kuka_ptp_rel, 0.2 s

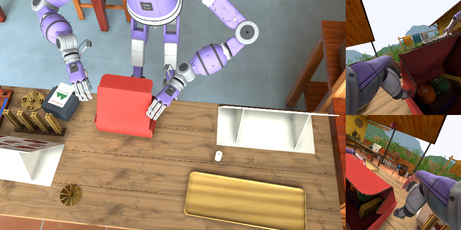R joints 31 58 -22 127 37 -40 34, 482 -169 956, 33 31 -89, 86 30 42, 63, tips 16 7 124, 21 85 125, 4 85 125, -13 86 121. L joints 70 58 -87 115 -42 -32 121, 505 98 897, 48 -45 -75, -77 19 -60, 44, tips 15 -18 125, 21 -78 125, 4 -76 125, -13 -77 122. Torso joints 454. Base. Camera 1187 304 2142, -48 -8 -88, -14 99 -2

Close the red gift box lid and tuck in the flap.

R: PTP_REL {A1 8.19, A2 0.32, A3 -1.81, A4 5.05, A5 2.61, A6 -15.03, A7 3.47}
R: GRIP(62.8)
R: SET_thumb({thumb_x -0.8, thumb_y 1.2, thumb_z 0.9})
L: PTP_REL {A1 -2.79, A2 -0.15, A3 3.30, A4 -3.92, A5 -11.05, A6 8.10, A7 7.67}
L: GRIP(42.2)
L: SET_thumb({thumb_x -0.1, thumb_y -0.5, thumb_z -1.0})
SET_torso({t1 0.8})
